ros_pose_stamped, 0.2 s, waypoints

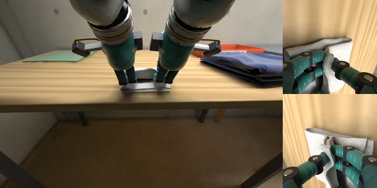R 484 -53 45, 70 8 -71, -71 3 -70, 0, tips 0 -7 145, 12 8 145, -12 8 147. L 481 36 46, 70 -4 -71, 71 8 69, 1, tips 0 5 146, 12 -14 145, -12 -11 146. Base. Head 0 32. Camera 188 0 154, 85 0 -53, 0 -100 0
right_pose: {position: {x: 0.4841, y: -0.0534, z: 0.0450}, orientation: {x: -0.654, y: 0.654, z: -0.237, w: 0.299}}
right_gripper: {position: 0.0000}
right_thumb: {thumb_x: 0.0000, thumb_y: -0.0071, thumb_z: 0.1449}
right_index: {index_x: 0.0115, index_y: 0.0084, index_z: 0.1454}
right_middle: {middle_x: -0.0115, middle_y: 0.0082, middle_z: 0.1468}
left_pose: {position: {x: 0.4811, y: 0.0356, z: 0.0461}, orientation: {x: 0.633, y: 0.676, z: 0.242, w: 0.290}}
left_gripper: {position: 0.0005}
left_thumb: {thumb_x: 0.0000, thumb_y: 0.0055, thumb_z: 0.1461}
left_index: {index_x: 0.0115, index_y: -0.0137, index_z: 0.1452}
left_middle: {middle_x: -0.0115, middle_y: -0.0105, middle_z: 0.1461}
base: {forward: 0.0000, left: 0.0000, turn_left: 0.000}
head: {pan: 0.001, tilt: 0.559}

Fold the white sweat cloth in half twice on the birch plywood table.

right_pose: {position: {x: 0.4829, y: -0.0536, z: 0.0443}, orientation: {x: -0.652, y: 0.654, z: -0.240, w: 0.301}}
right_thumb: {thumb_x: 0.0000, thumb_y: 0.0217, thumb_z: 0.1255}
right_index: {index_x: 0.0115, index_y: -0.0125, index_z: 0.1347}
right_middle: {middle_x: -0.0115, middle_y: -0.0179, middle_z: 0.1327}
left_pose: {position: {x: 0.4801, y: 0.0355, z: 0.0456}, orientation: {x: 0.633, y: 0.673, z: 0.247, w: 0.293}}
left_gripper: {position: 0.0000}
left_thumb: {thumb_x: 0.0000, thumb_y: -0.0263, thumb_z: 0.1243}
left_index: {index_x: 0.0115, index_y: 0.0096, index_z: 0.1347}
left_middle: {middle_x: -0.0115, middle_y: 0.0132, middle_z: 0.1341}
base: {forward: 0.0003, left: 0.0000, turn_left: 0.000}
